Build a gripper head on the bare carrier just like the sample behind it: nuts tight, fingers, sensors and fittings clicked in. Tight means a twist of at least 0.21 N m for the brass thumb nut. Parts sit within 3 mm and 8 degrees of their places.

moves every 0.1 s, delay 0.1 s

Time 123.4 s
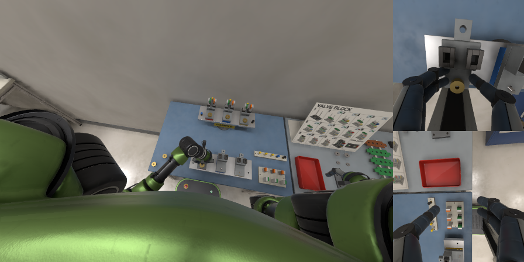C564 R651659263517598505488507401069t500456646i512542647m488542647e570657240 L510698300501600500598499482035t500528646i512475646m488476647e431654243

hold
L499500500
hold
L498500500
L498501501
hold
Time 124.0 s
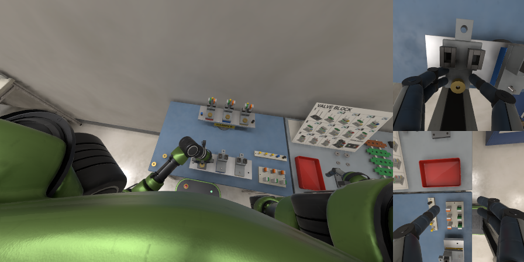C564 R651659263517598505488507401069t500456646i512542647m488542647e570657240 L510698300501600500598499482036t500528646i512474646m488474647e431654243

L499500500
hold
hold
L495500477
L494499458
L502499457
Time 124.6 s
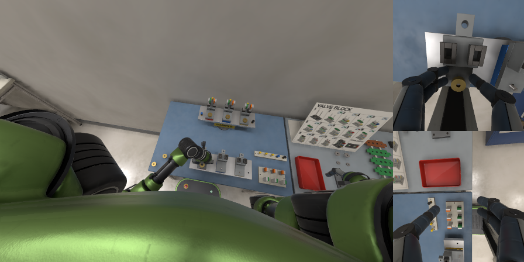C564 R651659262517598505488507401069t500456646i512542647m488542647e570657240 L509699296501600500598499482036t500528646i512474646m488474647e430654242

L514498475
L517499501
L514500521
L510500532
L507500534i500511499
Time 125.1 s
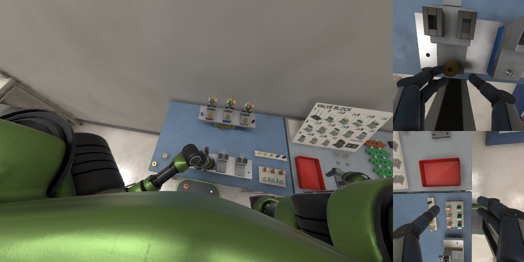C564 R651659263517598505488507401069t500456646i512542647m488542647e571657240 L514698292500600500598500482042t500528646i512464647m488473647e426653244

L497500526i500512499
L487501512m500511499
L481500485i500501500m500511498
L484499463i500498500
L498500462m500501500
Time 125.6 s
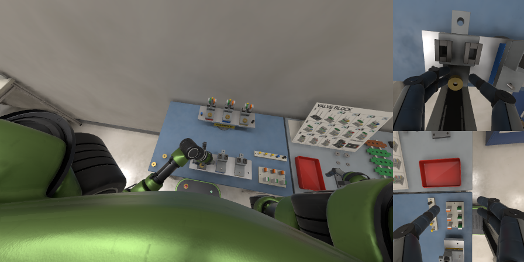C564 R651660262517598505488507401069t500456646i512542647m488542647e569657239 L510699296501600500598499482035t500528646i512476647m488475646e429654242

L514500477m500498501
L518499501
L515498520m500499500
L511499531i500508499
L507501534i500514498
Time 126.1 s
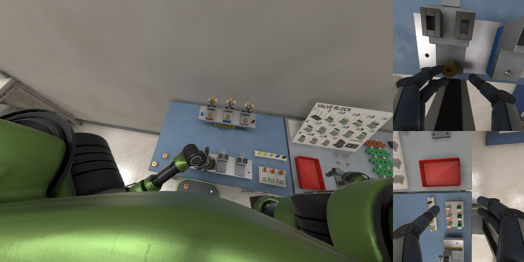C564 R651659263517598505488507401069t500456646i512542647m488542647e571657240 L514698292500600500598500482043t500528646i512462648m488473647e427653245

L496501527i500515498
L485502513m500512499
L481502484i500501500m500513498
L484501461i500497501
L499500460m500501500
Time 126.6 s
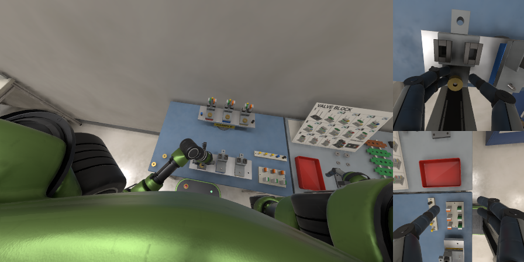C564 R651660262517598505488507401069t500456646i512542647m488542647e569657239 L510699295501600500598499482035t500528646i512477646m488475646e429654242

L512499476
L516499502m500498501
L512498521i500501499
L509498533i500506499m500499500
L507498536i500512498
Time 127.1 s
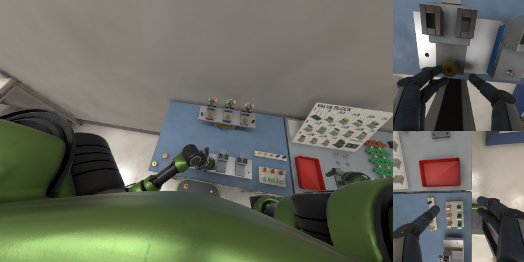C564 R651659263517598505488507401069t500456646i512542647m488542647e571657240 L514699292501600500598500482042t500528646i512463648m488474647e426653244

L497498528i500514498
L487500514i500507498m500511498
L483500485i500501500m500511498
L487500462i500497501
L500499461i500497501m500501500
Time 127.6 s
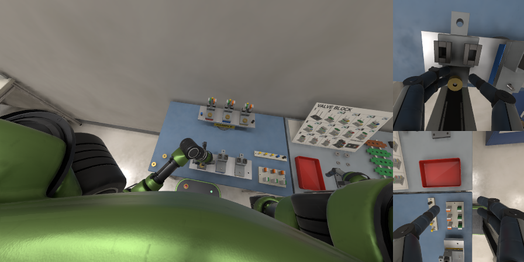C564 R651660262517598505488507401069t500456646i512542647m488542647e569657239 L510699296501600500598499482035t500528646i512476646m488474646e429654242

L512499477
L515499501m500498501
L513499521
L509499533i500509498m500499500
L506499535i500514498
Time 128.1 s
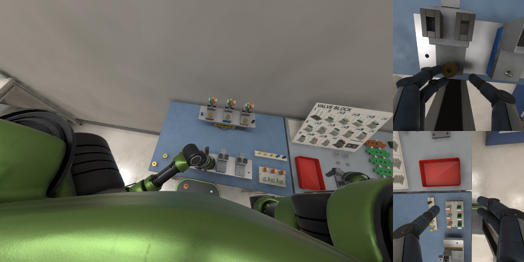C564 R651659263517598505488507401069t500456646i512542647m488542647e571657240 L514699292500600500598500482043t500528646i512463648m488473647e427654245

L496499528i500514498
L485500513i500506499m500512498
L480501484i500499500m500512498
L484501461m500504500
L499500460i500497501m500500501
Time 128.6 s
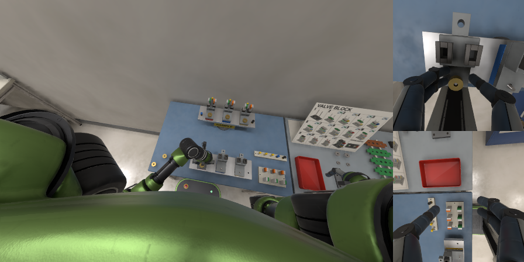C564 R651660262517598505488507401069t500456646i512542647m488542647e569657239 L510699296501600500598499482035t500528646i512476646m488475646e429654242

L513500476
L516500501m500499500
L512500519
L509500531i500507499
L507500535i500512498
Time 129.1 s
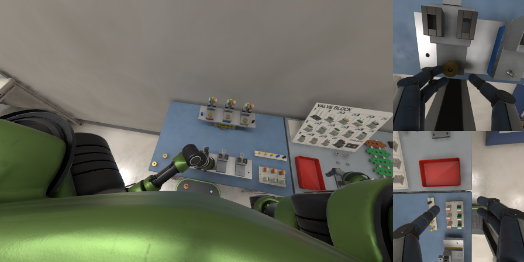C564 R651659263517598505488507401069t500456646i512542647m488542647e571657240 L514699292500600500598500482042t500528646i512463648m488474647e426653244

L498499528i500513498
L488498517i500509498m500509499
L484500486i500501500m500511498
L487501461i500498501
L501500459i500497501m500501500
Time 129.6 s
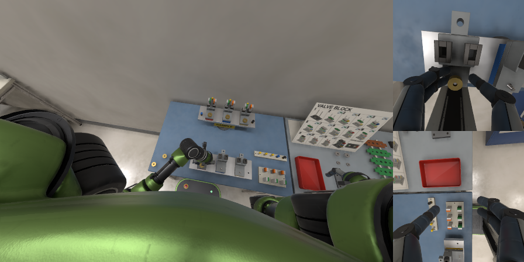C564 R651660262517598505488507401069t500456646i512542647m488542647e569657239 L510699296501600500598499482035t500528646i512477646m488474646e429654242

L513499476
L516499501
L513500520m500499500
L509501532i500509498
L506500537i500515498
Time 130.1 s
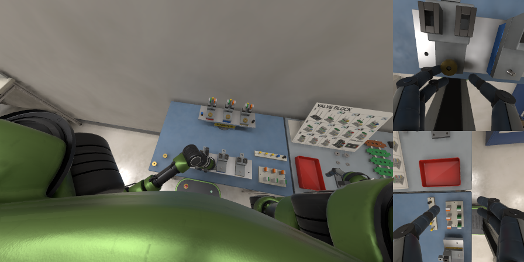C564 R651659263517598505488507401069t500456646i512542647m488542647e571657241 L514699292500600500598500482043t500528646i512461648m488474647e426653245

L496500529i500517497
L488499525503499499500i500517497
L486501506501489500500i500507499m500509499
L488500488500477500500i500498501m500507499
L493499483500468500500i500495501m500502500
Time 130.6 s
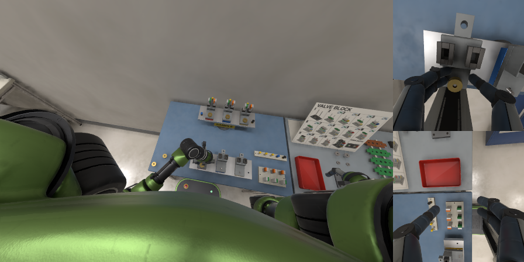C564 R651660262517598505488507401069t500456646i512542647m488542647e570657239 L510699298500600500600500491035t500528646i512479645m488473647e430654242

L497498488501466499500
L499498495501475499500m500499500
L500499499
hold
hold
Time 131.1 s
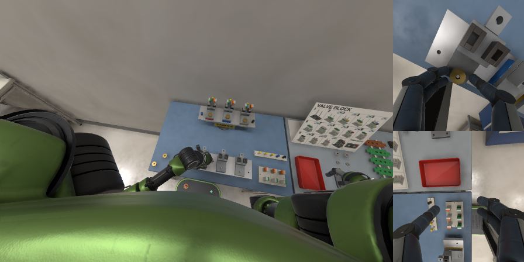C564 R651659263517598505488507401069t500456646i512542647m488542647e570657241 L509699295501600501596499527037t500528646i512474646m488474647e421652242

hold
hold
hold
hold
L499500499
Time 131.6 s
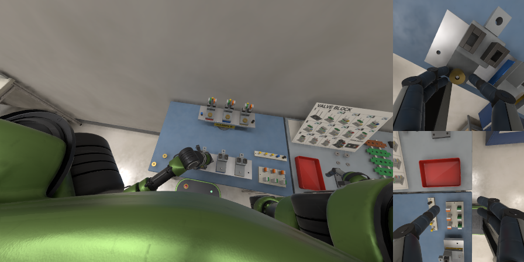C564 R651659263517598505488507401069t500456646i512542647m488542647e570657240 L509699294501600501596499527037t500528646i512474646m488474647e421652242

L499500499
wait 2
Lt500491500i500508500m500508500
Lt500487500i500511500m500512500
L498500500t500487500i500511500m500512500
Lt500497499i500501500m500501500
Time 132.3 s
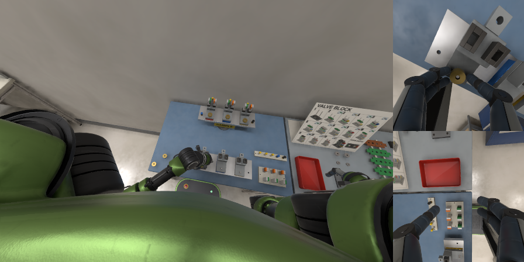C564 R651659263517598505488507401069t500456646i512542647m488542647e570657240 L509699294501600501596499527024t500521646i512479646m488479647e421651242

Lt500490495i500507497m500506497
L499500500t500480490i500513494m500513494
Lt500476488i500517493m500517493
hold
Lt500477489i500517493m500517493
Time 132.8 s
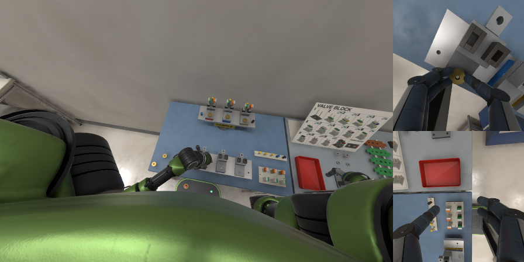C564 R651659263517598505488507401069t500456646i512542647m488542647e570657240 L509699294500600501596499527018t500518645i512482646m488482646e421651242

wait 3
L498499500500504500500
L498499500500511500500
L499499500500518500500
L498499500500522499500
L498499500500524499500
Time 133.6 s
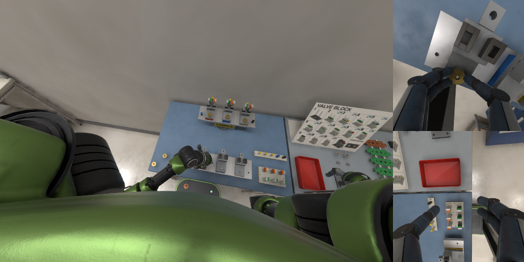C564 R651659263517598505488507401069t500456646i512542647m488542647e570657240 L509699294500600500599500514018t500518645i512483646m488483646e422652241

L498499501501524499500
L499499502501524500500
L499499502500525500500
L499499503500522500500
L498499503500517500500
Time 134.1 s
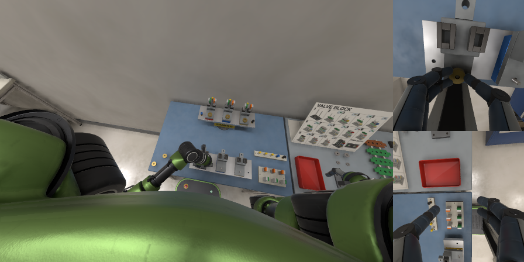C564 R651659263517598505488507401069t500456646i512542647m488542647e570657240 L509699295501600500598499480018t500518645i512482646m488483646e426653242

L499499503501513500500
L499499503501511500500
L499500504500510500500
L499500505500510500500i500519493m500514494
L499500505500510500500
